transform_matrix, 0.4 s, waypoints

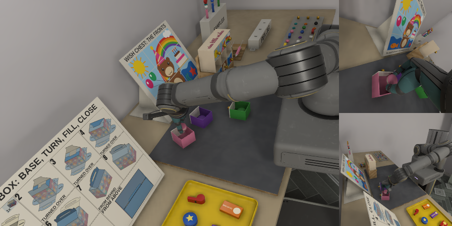R 462 93 71, 0 0 -100, 26 -97 0, 14, tips 13 20 105, 13 58 105, 5 37 55. Base. Camera 119 723 677, 41 -68 -61, -91 -37 -19
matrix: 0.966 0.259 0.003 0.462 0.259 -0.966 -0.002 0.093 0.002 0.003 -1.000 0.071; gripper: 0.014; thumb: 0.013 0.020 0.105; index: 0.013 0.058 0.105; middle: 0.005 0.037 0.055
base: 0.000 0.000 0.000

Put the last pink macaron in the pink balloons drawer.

matrix: 0.966 0.260 0.003 0.462 0.260 -0.966 -0.002 0.093 0.003 0.003 -1.000 0.067; gripper: 0.000; thumb: 0.013 0.028 0.103; index: 0.014 0.050 0.103
